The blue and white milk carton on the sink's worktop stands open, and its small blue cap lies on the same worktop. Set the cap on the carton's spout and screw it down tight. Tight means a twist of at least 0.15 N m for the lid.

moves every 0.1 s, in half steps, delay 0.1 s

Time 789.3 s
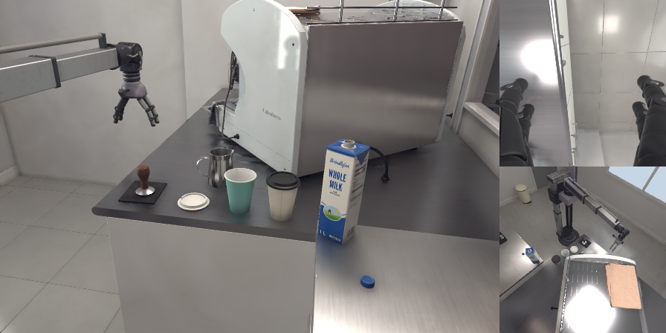C525 R395613594500600500402500518126t518426647i518574647m482574647r482426647e387552571

hold
R504500493507506498500t500506500i500494500m500494500r500506500
R511498480519516494500t500512500i500489500m500489500r500511500
R522492461533530490500t500511500i500489500m500489500r500511500
R530484445546542490500t500509499i500490499m500490499r500510499
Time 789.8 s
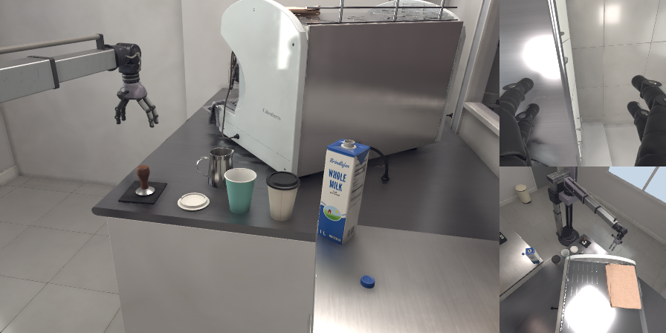C525 R397613592503600509403501526113t518436647i518565647m482565647r482435647e387552566

R542472426556552492500t500506500i500489500m500489500r500511500
R553458408563560496500t500505500i500489500m500489500r500511500
R562448392563566501500t500505500i500488500m500488500r500512500
R567446390558564505500t500507500i500489500m500489500r500511500
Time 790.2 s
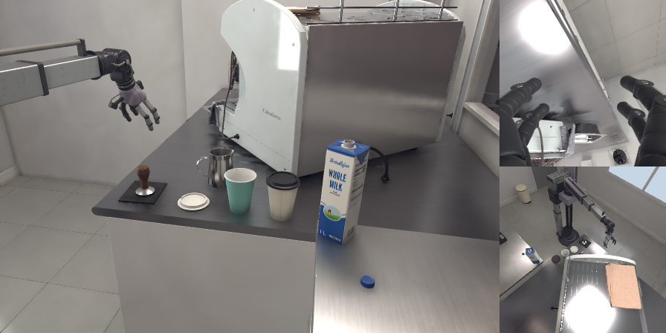C525 R407606576517588544421487559091t518444647i518551647m482551647r482449647e386552532

R570452395550558509500t500508500i500489500m500489500r500511500
R574454394546554514500t500508500i500488500m500488500r500512500
R576458397544550515500t500509500i500488500m500488500r500512500
R578462396539550516500t500509500i500490500m500490500r500510500
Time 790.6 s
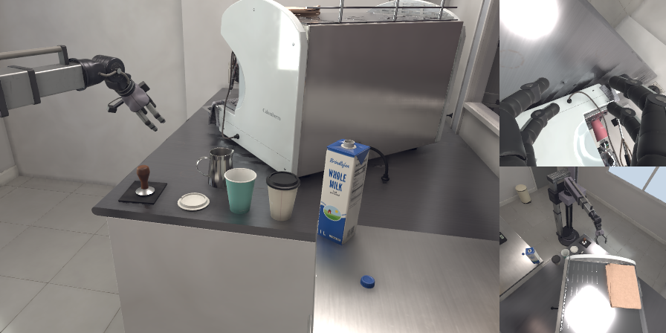C525 R423596555533571562452456576067t518454647i518537647m482537647r482463647e389552499

R580466396537548517500t500509500i500495500m500495500r500505500
R582470397536548519500t500511500i500497500m500497500r500503500
R584472398534546518500t500504500i500493499m500493499r500507499
R584476398532544517500t500512497i500478494m500478494r500521494
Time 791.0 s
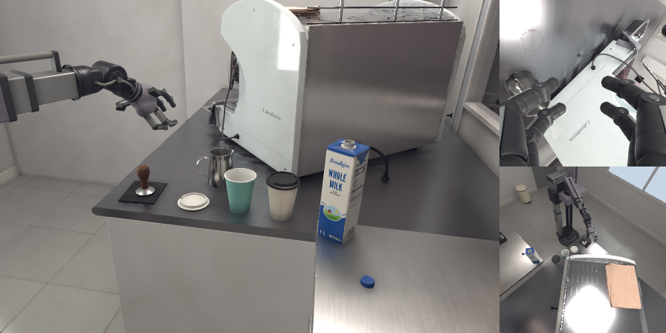C525 R440589533546560565486432572047t518467647i518530647m482530647r482470647e395552476

R584478396532544517500t500504500i500501500m500501500r500499500
R582482397530542517500i500507501m500507501r500493501
R580484396530540519500
R581486394530540517500
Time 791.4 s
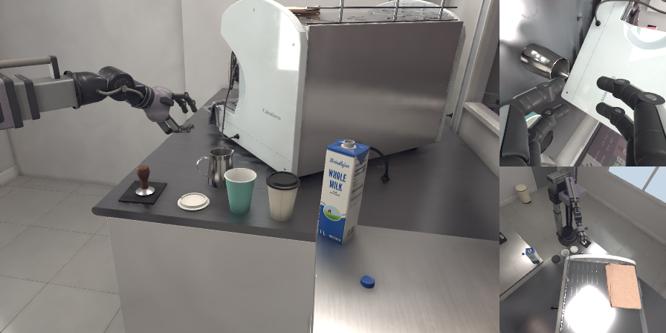C525 R458584512558552562517418554039t518471647i518526646m482526646r482473646e403552458

R579486394530540517500
R579488394530540517500
R577490393528540516500
R576492391528540516500
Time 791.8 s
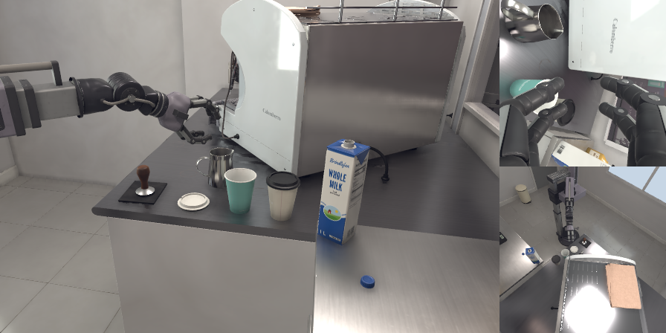C525 R475581489568548555540412527042t518471647i518529646m482529646r482471646e412552443

R574492388530540517500
R575494386531540515500
R572494387531538515500
R570496389532538513500
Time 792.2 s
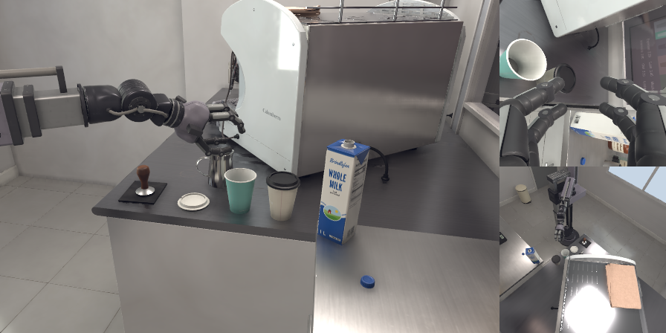C525 R491580466577546545553416494042t518471647i518529646m482529646r482471646e421552428

R569496384533538514500
R569496384533538514500
R569498386534538512500
R569498384536538512500
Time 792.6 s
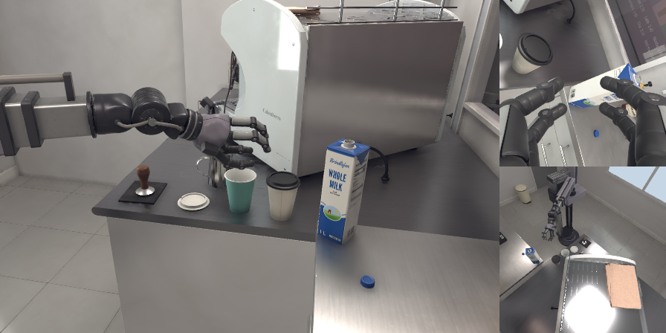C525 R507579441583544534555427460042t518471647i518529646m482529646r482471646e430552414

R571498387538538511500
R574498390538538511500
R584498391541538510500
R589500400543538510500
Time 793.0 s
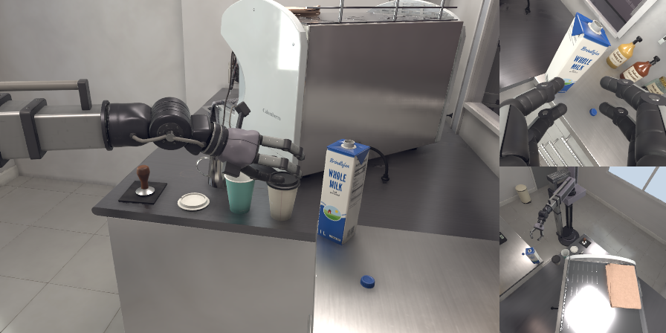C525 R522579417587543524546448428042t518471647i518529646m482529646r482471646e442552400

R600500412547536510500
R610500426550534509500
R611500447544530507500
R604500468536524506500
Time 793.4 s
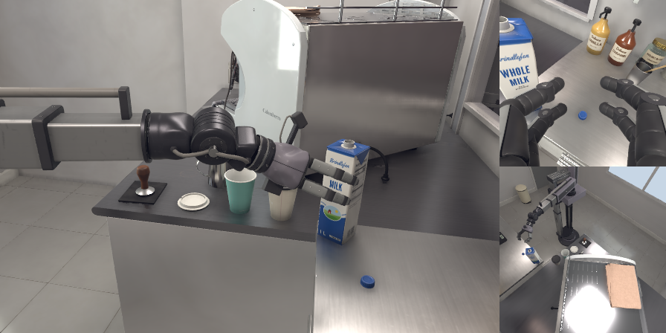C525 R544578400589543517527480406042t518471647i518529646m482529646r482471646e462552389

R584500489528516505500
R565500497520510503500
R536498500512506502500
R515498501
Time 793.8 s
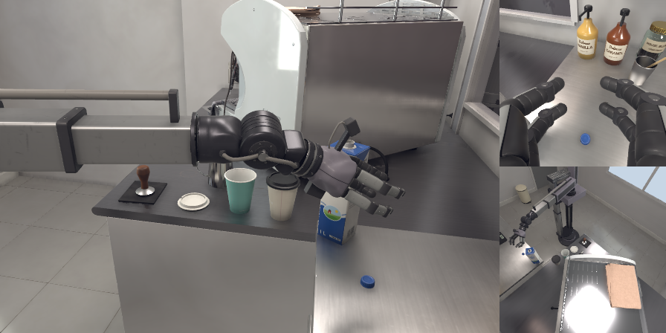C525 R561579397589544515518499402042t518471647i518529646m482529646r482471646e480552386

hold
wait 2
R500502500
R500512500e499514502
R500526500e497528501
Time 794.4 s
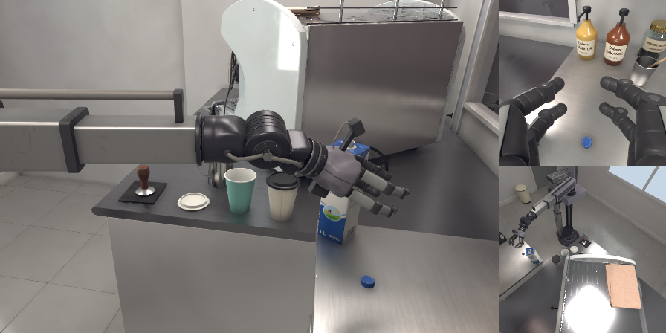C525 R561579397589544515517500401042t518471647i518529646m482529646r482471646e482552386

R500542500e499540502
R500552500e502546501
R500558500e502548501
R500556500e502546501
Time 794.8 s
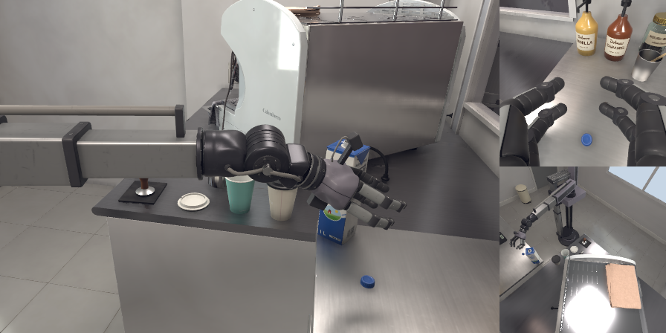C525 R561586397588544515517500401042t518471647i518529646m482529646r482471646e482559387

R500554500e502546501
R500550500e500546500
R500550500e500546500
R500552500e500546500
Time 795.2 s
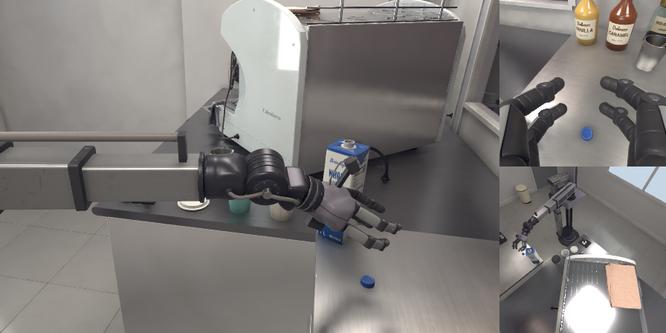C525 R561597397588545515517500401042t518471647i518529646m482529646r482471646e482569387

R500552500e500544500
R500552500e500544500
R500550500e499546502
R500548500e499544502
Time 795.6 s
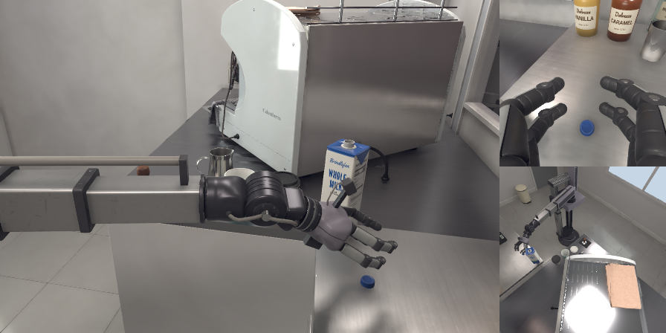C525 R561607397588545515517500401042t518471647i518529646m482529646r482471646e482579387

R500542500e497544501
R500532500e496540501
R500518500e498522499
Re498506499
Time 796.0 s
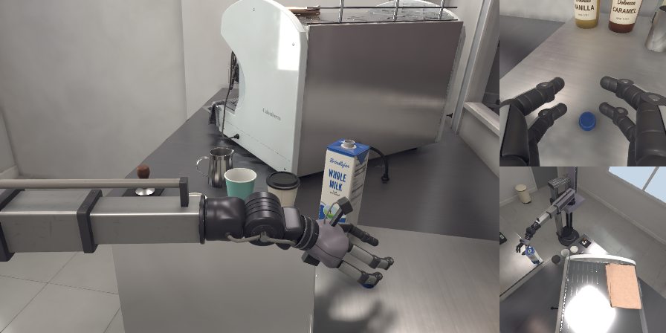C525 R561616397589544515517500401042t518471647i518529646m482529646r482471646e482589387

hold
hold
hold
R498514495498500506500t500503500i500497501m500497501r500503501
R498526489497500514500t500504499i500495499m500495499r500505499
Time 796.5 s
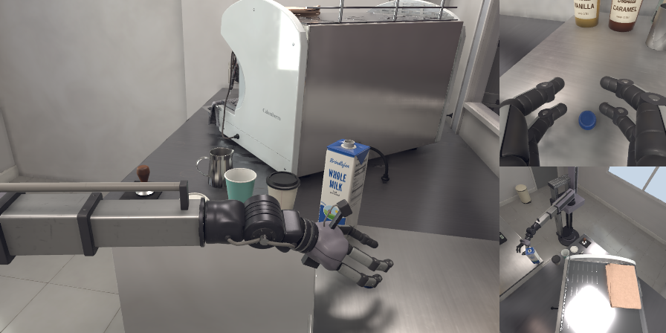C525 R561616397589544515517500401042t518471647i518529646m482529646r482471646e482589387

R501528492499500516500t500512497i500483496m500483496r500516496
R501522496497500514500t500503499i500496499m500496499r500504499
R502518501499500510500t500497501i500504501m500504501r500496501
R500514500499500508500m500508502r500493502
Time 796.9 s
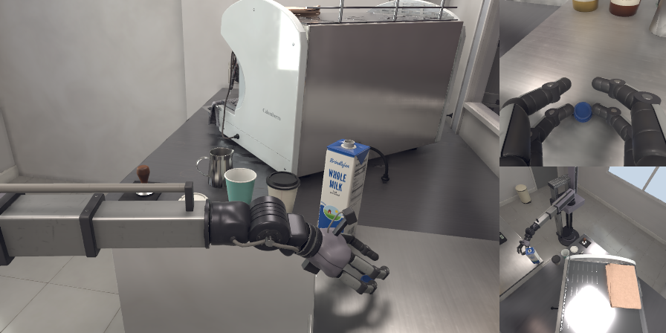C525 R561621396584552514517500401022t518480645i518518644m482519644r482481644e484589386

R502508501
Rr500497501
Rm500505502r500496502
Rm500506502
Rr500495502
R500504500500500500500m500507502
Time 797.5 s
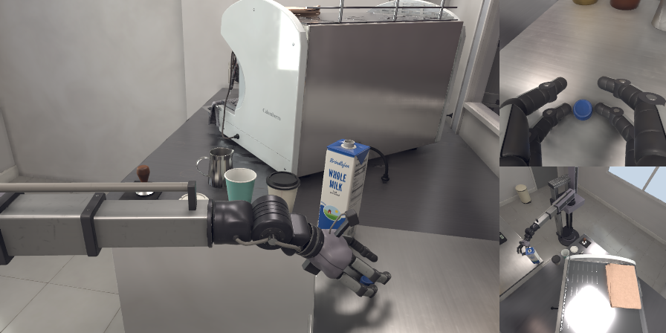C525 R561622396583554514517500401035t518474647i518526646m482523646r482477646e486589386

Rt500503500i500498500m500501501r500500501
Rt500505500i500496501m500498501r500503501
R502502501t500505500m500497501r500504501
Rt500505500i500495500m500496500r500505500
R502504501t500501500i500498500m500498500r500502500
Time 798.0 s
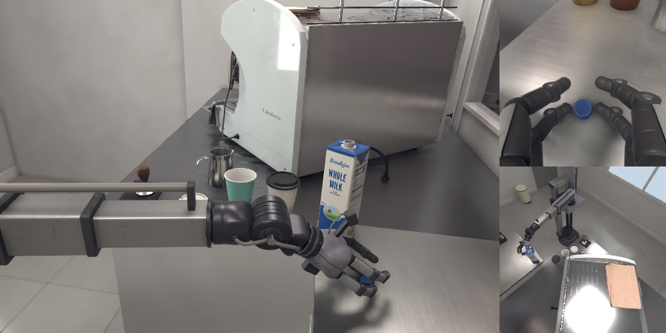C525 R561622396583554514517500401027t518479646i518522647m482523647r482477647e485589386

Rt500503499i500494498m500493498r500507498
Rt500507498i500489497m500488497r500513496
Rt500509497i500487495m500484495r500516495
R503504499498500499500m500488496
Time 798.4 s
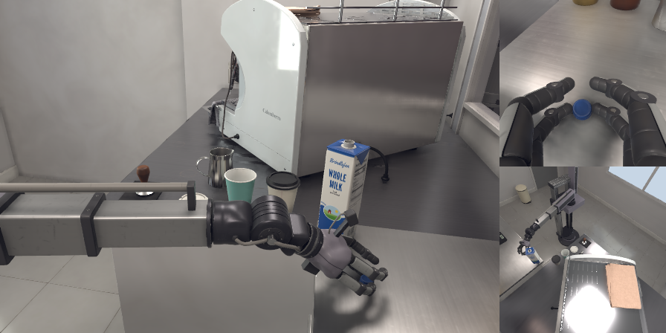C525 R561622396583554514517501401012t518485645i518514645m482518646r482479646e485589386

Rt500495502i500507503m500500501r500503500
Rr500504500
hold
Ri500503501m500500501r500505500
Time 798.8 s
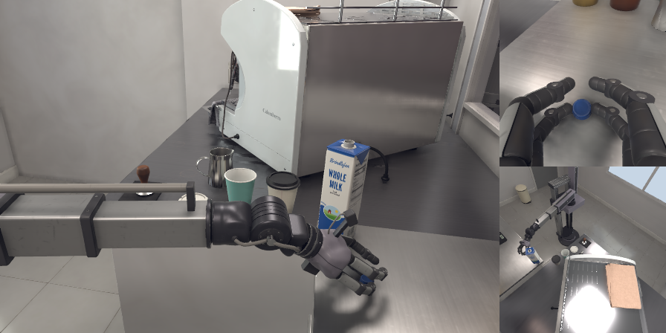C525 R561622396583554514517501401017t518483646i518516646m482518646r482479646e485590386

Rr500506500
Rm500500501r500507500
R503502499
R504498499r500508499e503494499
R504490499e504484499
R504476499e504472499
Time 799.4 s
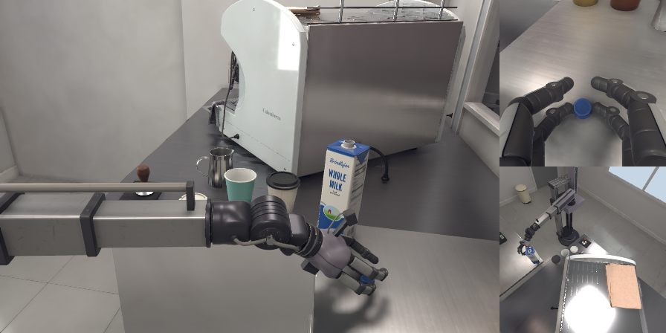C525 R561622396583554514517500401019t518482646i518518647m482520648r482481648e485589386

R500462500m500496499r500506498e500462500
R498452499m500495499r500506498e498458499
R500446500m500494498e496454499
R500442500m500493498e496454499
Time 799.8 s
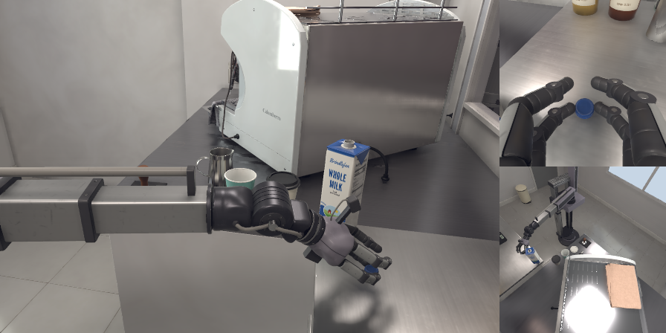C525 R561614396583554514517500401019t518482646i518518647m482522648r482483647e485582386

R500444500r500505498e496454499
R500444500m500492498e498454499
R500448500m500492497e498454499
R500448500m500491497e500454500
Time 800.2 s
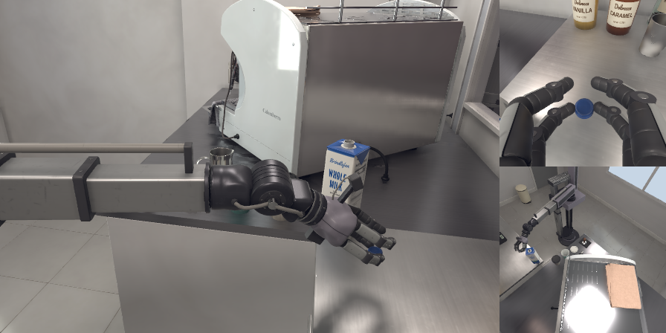C525 R561603396584552514517500401019t518482646i518518647m482521648r482482647e485572386

R500450500m500491497e501454498
R500450500e501456498
R500446500m500491497e498454499
R500446500e498454499
